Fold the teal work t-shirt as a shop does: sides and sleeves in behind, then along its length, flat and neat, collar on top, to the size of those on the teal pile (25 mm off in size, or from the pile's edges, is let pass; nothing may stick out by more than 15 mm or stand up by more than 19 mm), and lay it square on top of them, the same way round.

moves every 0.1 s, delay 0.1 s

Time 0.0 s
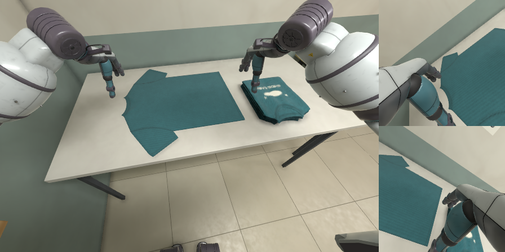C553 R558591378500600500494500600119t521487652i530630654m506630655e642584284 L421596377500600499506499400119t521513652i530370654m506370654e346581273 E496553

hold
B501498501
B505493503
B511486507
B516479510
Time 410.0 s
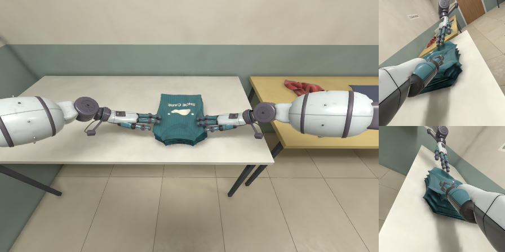C549 R534649365483598512409480537035t573628592i537677620m506689626e645549287 L431650369518598511408521468035t572372592i538322619m506310626e337556274 E500549

R499512499 L502512500
R500512500 L500512500e503502504
R500509500 L499509500e502501503
R501506500 L499505501
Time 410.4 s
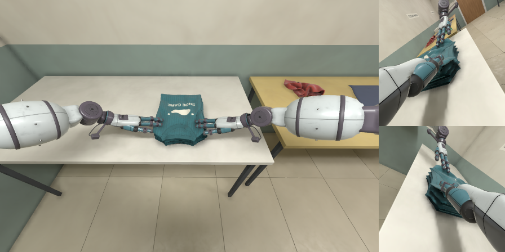C549 R533654365483598513409479537035t573628592i537677620m506690626e644552288 L432655369518598512408521468035t572372592i538322619m506310626e338558276 E500549

R504504499 L497504499
R507499500 L494499500
R509499500 L491498500
R509499500 L490499500
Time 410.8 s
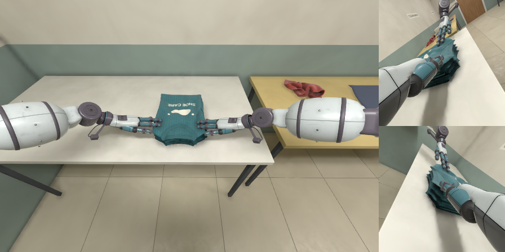C549 R536655365483598513409479537035t573628592i537677620m506690626e646553285 L429655369518598512408521468035t572372592i538322619m506310626e337558274 E500549

R509500500 L491500500
R508500500 L492500500
R508500500 L492500500
R507500500 L493500500
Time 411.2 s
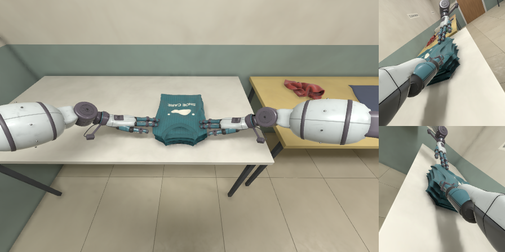C549 R540654365483598513409479537035t573628592i537677620m506690626e648555282 L426655369518598512408521468035t572372592i538322619m506310626e336558272 E500549

R507500500 L493500500
R507499500 L493499501
R507498500 L494498501
R506496500499500501500e503498496 L494496500499500500500
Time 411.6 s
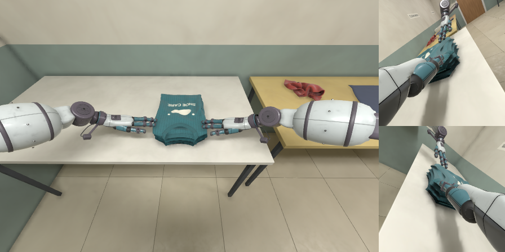C549 R543654364483598513409479537035t573628592i537677620m506690626e649555280 L423654369518598512408521468035t572372592i538322619m506310626e336558271 E500549

R506495499 L494495499499500499500
R506494499498501502500 L494494499498499498500
R506496499 L493497498498499498500
R507498499499500502500 L493499499
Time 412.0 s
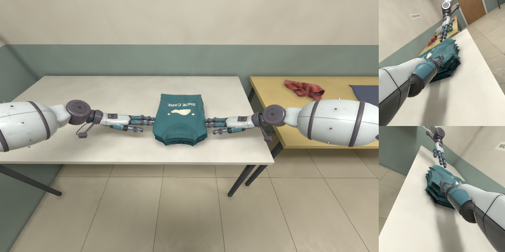C549 R545652364480597511410478538035t573628592i537677620m506690626e651555277 L420652369520597510409522466035t572372592i538322619m506310626e335558269 E500549

R508501499499500502500 L493500500499500499500
R508501499498501502500 L493501500498500498500
R508501499 L492502499e499498498
R509501500499500501500 L492502499499499499500
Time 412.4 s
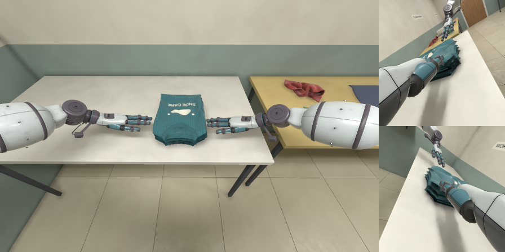C549 R549652363478597509411476539035t573628592i537677620m506690626e652557274 L417653368522597508409524466035t572372592i538322619m506310626e334558268 E500549

R509501500499500501500 L492500500499499498500
R510502499499501502500 L491502499
R510502499 L491502500499500499500
R509502499499500501500 L492502500499500499500
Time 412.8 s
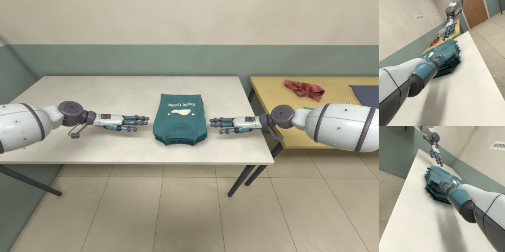C549 R553653363476597508412474540035t573628592i537677620m506690626e654559271 L413653368524597507410525465035t572372592i538322619m506310626e334559267 E500549

R505501500499500501500
L498500500
R500500500
hold
R500499500
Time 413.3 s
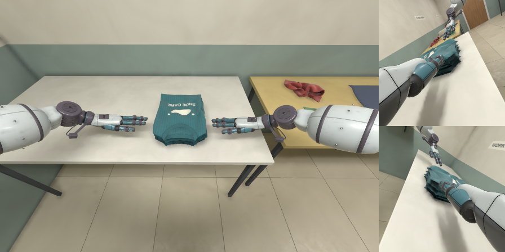C549 R554653363475597507412474540035t573628592i537677620m506690626e654560270 L412653368525597506410526465035t572372592i538322619m506310626e334559267 E500549

R499496505
R498493509
R497491512500500499500
R496491513
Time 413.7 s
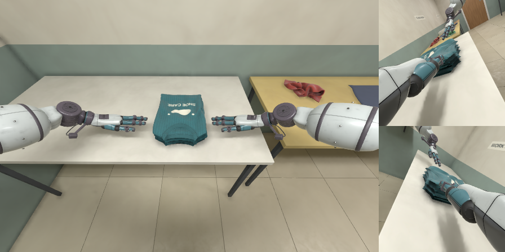C549 R553650366475597507412474540035t573628592i537677620m506690626e653559272 L412653368525597506410526465035t572372592i538322619m506310626e334559267 E500549

R494492513501500499500e494494512
R494494513
R493494515500500499500
R492497515500499499500
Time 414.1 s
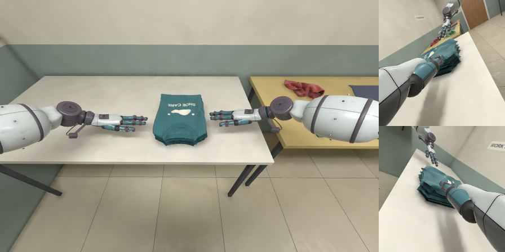C549 R551647372476597508412475540035t573628592i537677620m506690626e650558277 L412653368525597506410526465035t572372592i538322619m506310626e334559267 E500549

R491497517501499499500
R488498518501500499500
R486498521501500498500e486497521
R483498522e483494525
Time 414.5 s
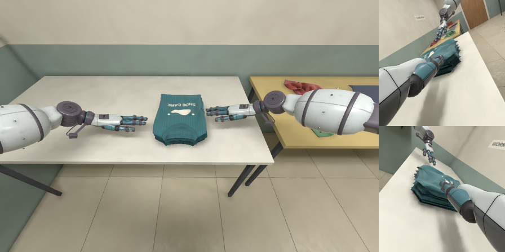C549 R546646380478597508411477539035t573628592i537677620m506690626e645558285 L412653368525597506410526465035t572372592i538322619m506310626e334559267 E500549

R482498523500500498500e482496524
R482498523501500498500e482499522
R482499521
R484500518501500499500
